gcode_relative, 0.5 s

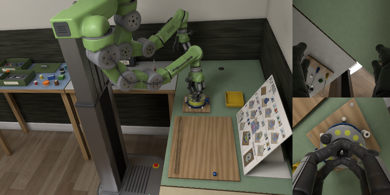R 441 167 80, 3 -11 -99, -86 50 -8, 0, tips 19 -3 146, 18 6 146, -18 5 146, -18 -5 145. L 332 485 179, 0 0 -100, 70 -71 0, 126, tips 18 74 147, 18 -74 147, -18 -74 147, -18 74 147. Base. Camera 538 -1178 1041, -24 78 -58, 97 21 -12

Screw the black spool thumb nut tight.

T1 G91 G1 X0.3 Y0.4 Z0.1 A3.9 B-4.4 C-57.0 S0.0
T1 M100 (ring) 0.0 0.9 0.0
